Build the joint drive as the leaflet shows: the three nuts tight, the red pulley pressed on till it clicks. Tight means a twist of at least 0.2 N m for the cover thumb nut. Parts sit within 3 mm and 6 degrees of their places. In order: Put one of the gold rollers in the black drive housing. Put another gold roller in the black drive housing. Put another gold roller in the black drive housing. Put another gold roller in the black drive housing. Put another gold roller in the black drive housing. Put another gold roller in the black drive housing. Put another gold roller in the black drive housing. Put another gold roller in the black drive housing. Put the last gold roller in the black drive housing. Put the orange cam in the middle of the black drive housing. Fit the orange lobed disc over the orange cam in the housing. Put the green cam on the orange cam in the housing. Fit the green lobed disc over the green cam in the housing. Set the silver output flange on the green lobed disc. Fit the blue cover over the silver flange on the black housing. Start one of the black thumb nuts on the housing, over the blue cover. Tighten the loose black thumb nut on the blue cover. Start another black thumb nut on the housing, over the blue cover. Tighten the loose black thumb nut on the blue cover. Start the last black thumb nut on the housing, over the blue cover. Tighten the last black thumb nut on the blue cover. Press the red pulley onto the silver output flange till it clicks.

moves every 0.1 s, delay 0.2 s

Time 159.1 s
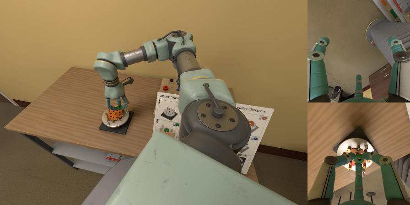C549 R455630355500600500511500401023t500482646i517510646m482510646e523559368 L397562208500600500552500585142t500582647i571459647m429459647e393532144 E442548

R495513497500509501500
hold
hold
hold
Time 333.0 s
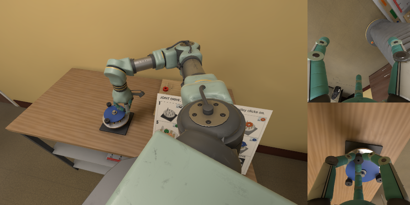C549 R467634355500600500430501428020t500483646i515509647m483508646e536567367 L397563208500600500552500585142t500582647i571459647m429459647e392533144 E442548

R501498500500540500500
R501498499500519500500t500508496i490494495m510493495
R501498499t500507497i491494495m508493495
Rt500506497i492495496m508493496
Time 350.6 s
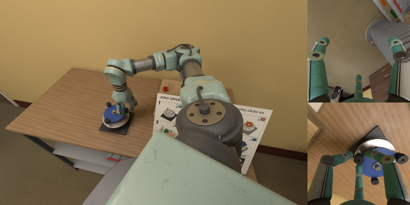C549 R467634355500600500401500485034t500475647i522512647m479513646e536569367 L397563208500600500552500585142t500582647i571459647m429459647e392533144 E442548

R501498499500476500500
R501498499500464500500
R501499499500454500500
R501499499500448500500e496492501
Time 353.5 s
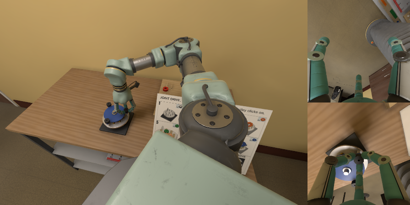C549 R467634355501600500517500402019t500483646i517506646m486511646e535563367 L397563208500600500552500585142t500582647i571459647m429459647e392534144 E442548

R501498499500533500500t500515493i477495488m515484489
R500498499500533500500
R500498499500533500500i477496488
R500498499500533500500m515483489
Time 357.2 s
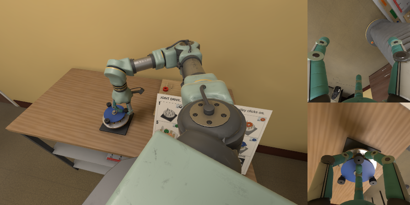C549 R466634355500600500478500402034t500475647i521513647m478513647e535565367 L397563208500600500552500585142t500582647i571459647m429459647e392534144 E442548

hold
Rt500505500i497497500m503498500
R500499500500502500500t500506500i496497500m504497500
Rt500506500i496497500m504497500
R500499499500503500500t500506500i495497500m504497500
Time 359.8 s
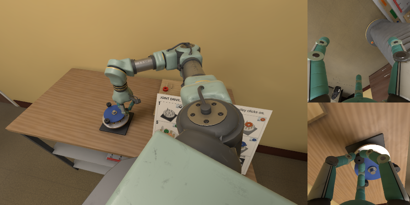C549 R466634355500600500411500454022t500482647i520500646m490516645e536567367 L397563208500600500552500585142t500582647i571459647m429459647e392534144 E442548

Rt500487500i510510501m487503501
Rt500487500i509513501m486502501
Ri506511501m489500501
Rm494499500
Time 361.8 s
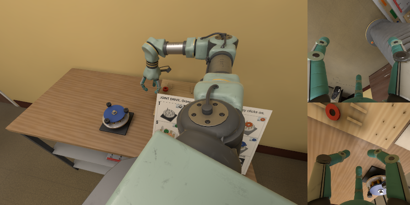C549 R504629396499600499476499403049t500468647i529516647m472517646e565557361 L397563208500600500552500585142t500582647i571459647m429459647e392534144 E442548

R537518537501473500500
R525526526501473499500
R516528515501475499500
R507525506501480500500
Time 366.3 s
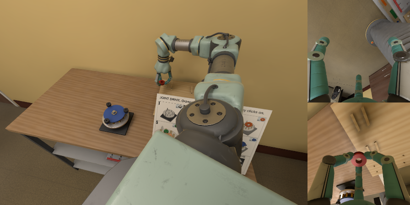C549 R510630404500600501536501407029t500478646i520511646m480512646e564557361 L397563208500600500552500585142t500582647i571459647m429459647e391534144 E442548

R447498452
R447499452
R446498452
R446498452
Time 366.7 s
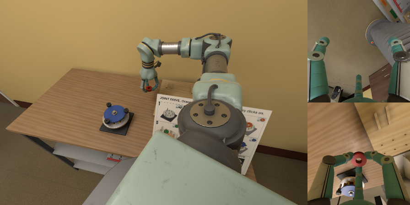C549 R490629387500600501536501407029t500478646i520511646m480512646e555559364 L397564208500600500552500585142t500582647i571459647m429459647e392534144 E442548

R446498452
R448499454
R451499457
R457499462499500501500e454505502
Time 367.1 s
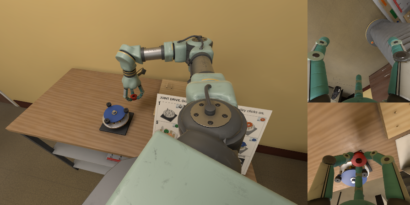C549 R470629369500600501536501407029t500478646i520511646m480512646e538563367 L397563208500600500552500585142t500582647i571459647m429459647e392534144 E442548

R464498467e459504500
R474500475
R483502483
R491503491
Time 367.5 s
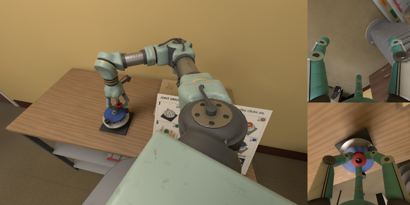C549 R455629356500600500536500407029t500478646i520511646m480512646e523564368 L397563208500600500552500585142t500582647i571459647m429459647e392534144 E442548

hold
R500500498
R501499499
hold
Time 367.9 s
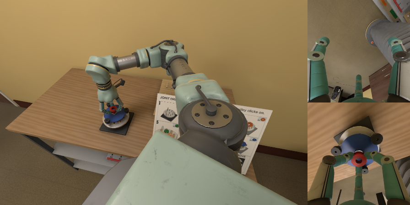C549 R451630353499600500536500407029t500478646i520511646m480512646e520565367 L397563208500600500552500585142t500582647i571459647m429459647e392534144 E442548

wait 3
R502499500
hold
Ri492493496
R501499500
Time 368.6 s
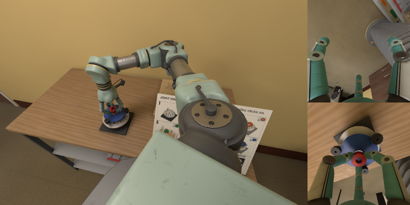C549 R451630353499600500536500407029t500478646i520511646m480512646e520565367 L397563208500600500552500585142t500582647i571459647m429459647e392534144 E442548

hold
hold
R501501499
R501503499501500499500
R501504499
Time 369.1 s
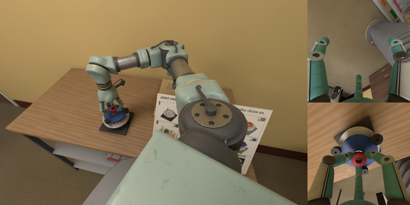C549 R451630353499600500536500407029t500478646i520511646m480512646e521566367 L397563208500600500552500585142t500582647i571459647m429459647e392534144 E442548

R500504499
R501503499
R501503499
hold
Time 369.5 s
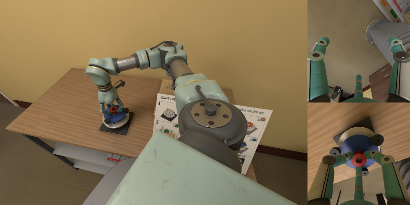C549 R451632353500600501536500407029t500478646i520511646m480512646e520566367 L397563208500600500552500585142t500582647i571459647m429459647e392534144 E442548

hold
hold
R501502499
R501505499
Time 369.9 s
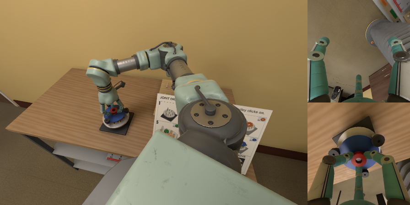C549 R451633353500600501536500407029t500478646i520511646m480512646e520567367 L397563208500600500552500585142t500582647i571459647m429459647e392534144 E442548

R501507499
R501507500
R501507500
R501508500
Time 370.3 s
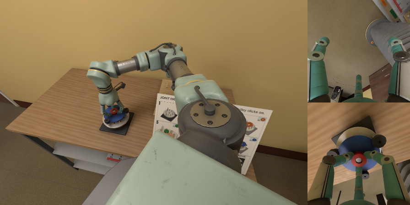C549 R451635353500600501536501407028t500479646i520511646m481512645e520568367 L397563208500600500552500585142t500582647i571459647m429459647e392534144 E442548

R501509500
R501510500i491495497m507494498
Rt500507497i489495496m508494496
R502510499
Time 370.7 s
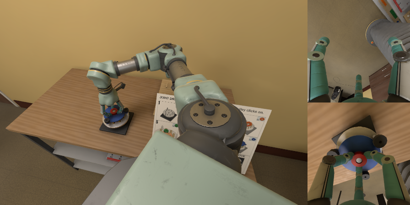C549 R450635353500600501536501407028t500479646i520511645m481512645e519568368 L397563208500600500552500585142t500582647i571459647m429459647e391534145 E442548

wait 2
R502505499
R502500499
R502497499
R502494499
hold
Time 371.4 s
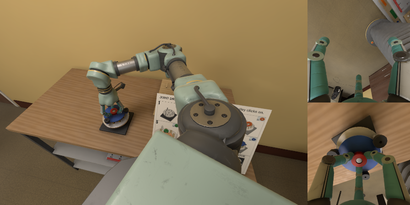C549 R451635353500600501536501407028t500479645i520511645m481512645e519568367 L397563208500600500552500585142t500582647i571459647m429459647e392534145 E442548

R501495499
hold
hold
Ri491494496m510495496
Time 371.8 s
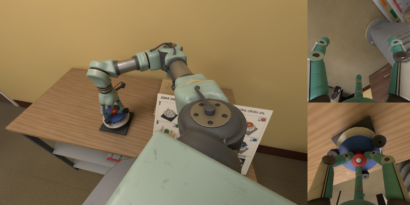C549 R451634352500600501536500407029t500478646i519511646m480512645e520567367 L397563208500600500552500585142t500582647i571459647m429459647e392533144 E442548

hold
R501498499
R501500499
hold
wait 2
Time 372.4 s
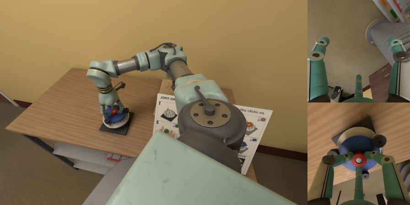C549 R451635353500600501536501407029t500478646i520511646m481512645e520568367 L397563208500600500552500585142t500582647i571459647m429459647e392534144 E442548

Rt500504499i495497498m505497498
Rt500501500i499500500m501500500
Rt500499500i501501500m499501500
Rt500497500i502501500m498501500
Rt500496500i503502500m497502500
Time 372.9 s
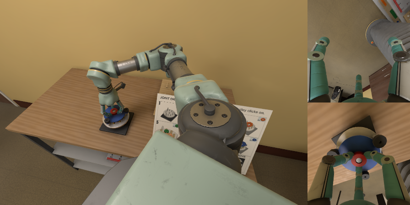C549 R451635353500600501536501407032t500477646i521512646m479513646e520568367 L397563208500600500552500585142t500582647i571459647m429459647e392534144 E442548

Rt500491500i507504500m492504500
Rt500489500i509505500m491505500
hold
hold
Ri502501500
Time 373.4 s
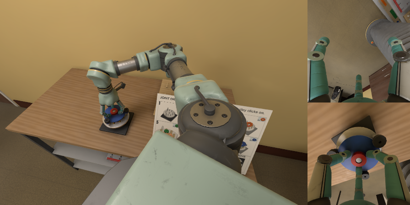C549 R451635353500600501536500407050t500466646i528516646m472517646e520568367 L397563208500600500552500585142t500582647i571459647m429459647e392534144 E442548

R501495499m499500500
R501488499
R501478500
R501469500
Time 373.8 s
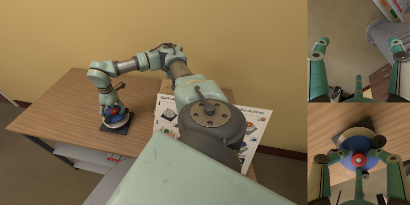C549 R451634353500600501536500407055t500464646i531518646m469518646e520567367 L397563208500600500552500585142t500582647i571459647m429459647e392534144 E442548

R501459500
R502450500
R504445503
R507445506
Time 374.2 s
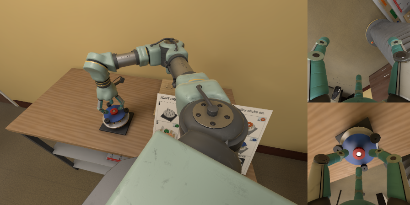C549 R451622353500600501536501407056t500464646i531518646m469518646e520560368 L397563208500600500552500585142t500582647i571459647m429459647e392534144 E442548

R512456512
R517472518
R518488519
R514498515
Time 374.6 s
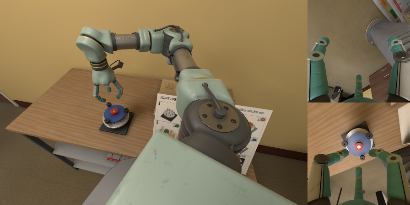C549 R454604356500600501536501407056t500464646i531518646m469518646e524552368 L397563208500600500552500585142t500582647i571459647m429459647e392534144 E442548

R508502508
R504502503
hold
hold
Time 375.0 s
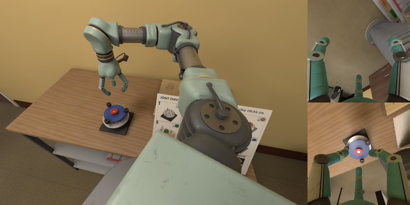C549 R458603361500600500536500407056t500464646i531518646m469518646e528552368 L397563208500600500552500585142t500582647i571459647m429459647e392534144 E442548

hold
hold
hold
hold
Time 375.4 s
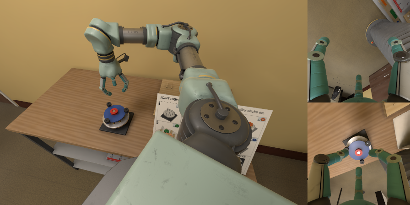C549 R458604361500600501536500407056t500464646i531518646m469518646e528552368 L397563208500600500552500585142t500582647i571459647m429459647e392534144 E442548

hold
hold
hold
hold
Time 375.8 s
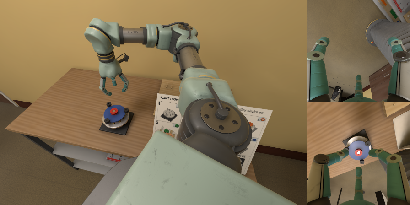C549 R458604361500600501536500407056t500464646i531518646m469518646e528552368 L397563208500600500552500585142t500582647i571459647m429459647e392534144 E442548

hold
hold
hold
hold
